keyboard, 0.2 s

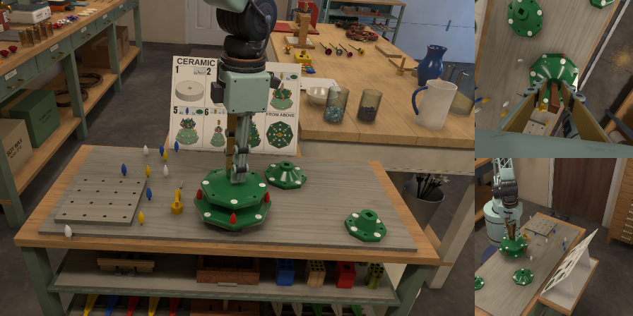R 25 462 712, 0 100 0, 27 0 -96, 39. Camera 613, 3 52 85, 100 -6 0

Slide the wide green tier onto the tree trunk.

> f1 z14
